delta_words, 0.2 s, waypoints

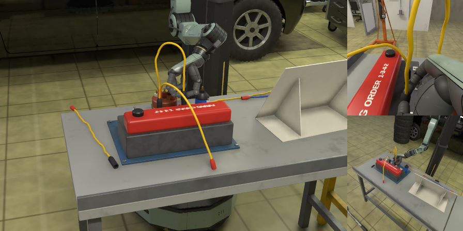R 44 696 1477, 4 83 -55, -99 -2 -10, 5, tips 22 38 128, 24 70 131, 8 53 76, -13 51 67. Base. Camera 843, 1 46 89, 100 -2 0

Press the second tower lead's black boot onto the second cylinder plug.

R down 1 tipaway 0 close 5t502515495i503485490m500501499r500500500 B500500500
